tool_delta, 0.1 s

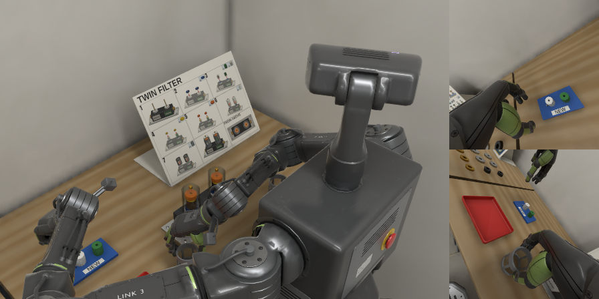R -87 965 798, 1 100 0, -97 1 25, 48, tips 16 15 125, 24 78 125, 7 78 125, -10 43 56, -22 42 51. L -366 892 761, 0 100 0, 84 0 -55, 47, tips 15 -16 124, 24 -78 125, 6 -77 125, -10 -40 66, -22 -39 60. Base. Camera 1862, 0 62 78, 100 -1 0

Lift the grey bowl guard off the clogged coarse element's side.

R502499515499501499485t504542487i498477495m499479494r500499500l501499501 L500500500500500500501t500500500i500500500m500500500r500500501l501500500 B500500500
